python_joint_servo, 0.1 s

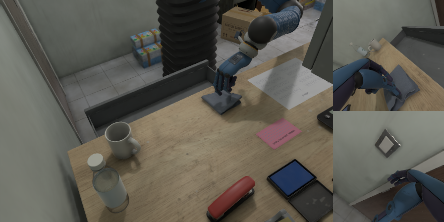R joints 101 15 -87 80 -115 82 -114, 844 87 517, 0 0 -100, 100 0 0, 116, tips 15 -27 139, 23 111 142, 6 111 142, -11 111 137. L joints -32 47 54 103 73 -70 -24, 378 851 198, 7 0 -100, -100 0 -7, 15, tips 16 -19 145, 15 -64 143, 6 -34 80, -9 -32 70. Torso joints 456. Camera 849 1356 777, -29 -65 -71, -87 48 -9
right.servo_j([1.757, 0.270, -1.516, 1.401, -2.000, 1.427, -1.992])
right.gripper.move(0.116)
right.move_thumb(0.015, -0.027, 0.139)
right.move_index(0.023, 0.111, 0.142)
right.move_middle(0.006, 0.111, 0.142)
right.move_ring(-0.011, 0.111, 0.137)
left.servo_j([-0.563, 0.822, 0.951, 1.793, 1.271, -1.230, -0.414])
left.gripper.move(0.015)
left.move_thumb(0.016, -0.019, 0.145)
left.move_index(0.015, -0.064, 0.143)
left.move_middle(0.006, -0.034, 0.080)
left.move_ring(-0.009, -0.032, 0.070)
torso.move(0.456)

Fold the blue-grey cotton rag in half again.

right.servo_j([1.757, 0.270, -1.516, 1.402, -2.000, 1.427, -1.991])
left.servo_j([-0.563, 0.854, 0.939, 1.749, 1.275, -1.252, -0.420])
left.gripper.move(0.016)
left.move_thumb(0.015, -0.019, 0.144)
left.move_index(0.015, -0.065, 0.142)
left.move_middle(0.006, -0.034, 0.081)
